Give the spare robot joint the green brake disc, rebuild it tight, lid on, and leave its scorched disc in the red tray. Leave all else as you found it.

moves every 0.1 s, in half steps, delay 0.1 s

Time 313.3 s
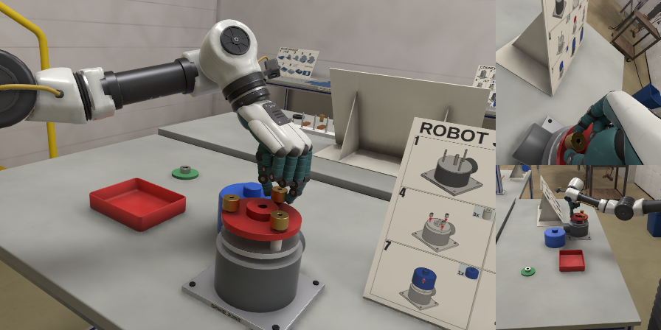C520 R517558388499600501582502442011t515528624i515564625m506543571r490540563l479539557e420523376

R494496499500486500500m500500497r500501498l500501498
R494496499502458498500
R494496499502434498500r500501499
R496494496500418498500t500502499i500494498m500500499
R496494498500412500500t500503500
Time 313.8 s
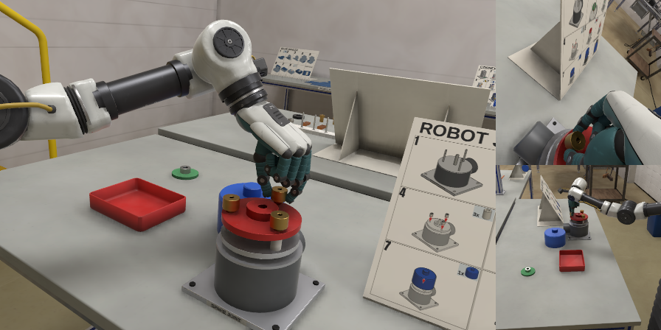C520 R516558388499600502593501463010t515529624i516564625m506544568r490541560l478541554e419531369

R496494500502410500500t500503499i501493498
R496494500502416498500t499505499i501492498m500501499r500501499l500500499
R496494500502446498500t500505499i502491498m500501498r500501498
Rt500506499i502490498m500501498l500501498
Rt500508498i502489497m500500497r500501498
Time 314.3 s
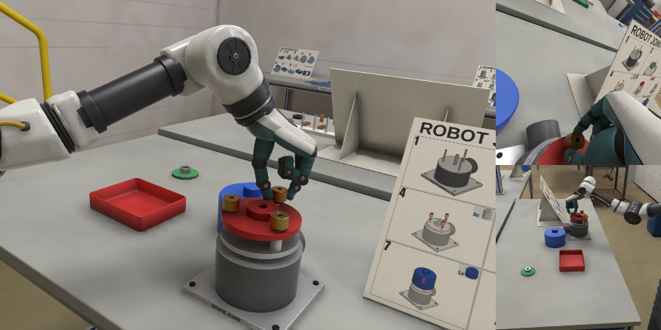C520 R516558388499600500595500530010t515530624i515564625m506544566r490542559l478541553e421535354

R494494501502500500500t500509498i501488497m500500498l500501498
Rt501509498r499501498
hold
Rt502506498i502490497
R496496500t501503499i501495499
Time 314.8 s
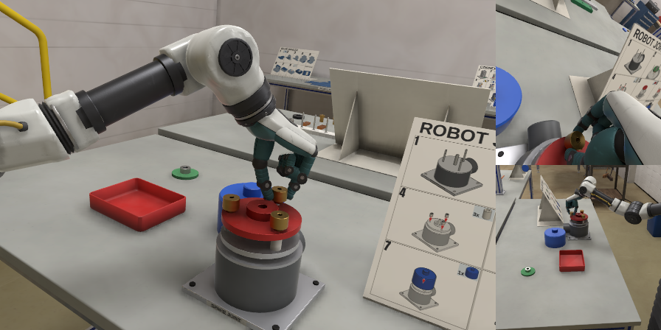C520 R516558388499600501595500532010t515530624i515564626m506545563r489543556l478542551e421535353

Rt500499500i500501500r501500501
Rt500498500i500502500
Rt500496500i500504500
Rt500495500i500505499m500500502r500499502l501499502
Rm500497504r500498504l500499503
Ri500502500m500500506r500498506l501498506
Rm500500506
